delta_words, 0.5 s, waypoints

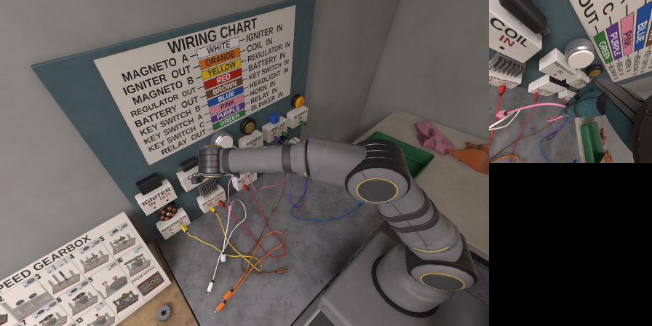R -64 505 481, 23 97 9, 3 -10 99, 0, tips 12 36 105, 14 43 106, 5 38 53. Base. Camera 800, -6 69 72, 100 8 0

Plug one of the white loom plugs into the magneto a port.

R right 71 down 22 near 19 tipnear 1 cw 10t504532483i507469481m500500500 B500499500
